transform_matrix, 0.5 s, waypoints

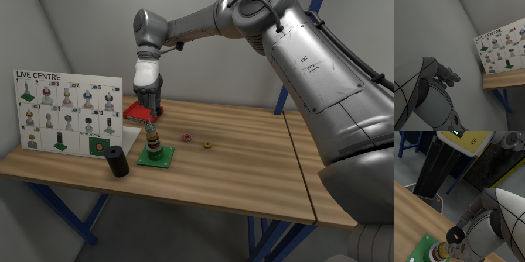R 633 -73 215, 0 -1 -100, -90 44 -1, 16, tips 15 28 134, 17 72 135, 7 49 67, -11 47 60. L 460 525 500, 0 0 -100, -100 0 0, 104, tips 9 10 133, 25 -112 135, 7 -113 135, -11 -113 131. Base. Head -20 41. Camera 134 -24 557, 70 -26 -66, -34 -94 0
right matrix: -0.439 -0.899 0.004 0.633 -0.898 0.439 -0.010 -0.073 0.007 -0.008 -1.000 0.215; gripper: 0.016; thumb: 0.015 0.028 0.134; index: 0.017 0.072 0.135; middle: 0.007 0.049 0.067; ring: -0.011 0.047 0.060
left matrix: 0.000 -1.000 -0.002 0.460 -1.000 0.000 -0.003 0.525 0.003 0.002 -1.000 0.500; gripper: 0.104; thumb: 0.009 0.010 0.133; index: 0.025 -0.112 0.135; middle: 0.007 -0.113 0.135; ring: -0.011 -0.113 0.131
base: 0.000 0.000 0.000
head: -0.351 0.724

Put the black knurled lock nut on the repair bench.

right matrix: -0.989 -0.149 -0.002 0.630 -0.149 0.989 -0.002 -0.141 0.003 -0.001 -1.000 0.166; gripper: 0.001; thumb: 0.015 0.045 0.129; index: 0.019 0.054 0.130; middle: 0.007 0.048 0.068
left matrix: 0.000 -1.000 -0.001 0.460 -1.000 0.000 0.000 0.524 0.000 0.001 -1.000 0.501
